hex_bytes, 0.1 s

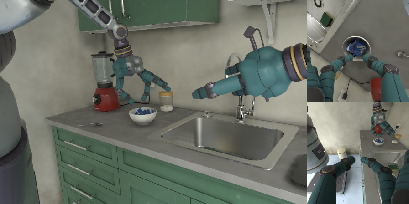R 148 149 732, -72 35 60, 64 0 77, 19, tips 0 -25 232, 37 164 207, 0 22 235, -37 164 206. L -97 276 1272, 18 96 22, -97 22 -13, 35, tips 0 33 232, 37 -164 206, 0 -30 234, -37 -164 207. Camera 1332, -1 23 97, 100 4 0

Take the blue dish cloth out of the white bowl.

803800805800800800E798008008008008008008008008008008008007FF802800800800800D27800800800800800800800800800800800800
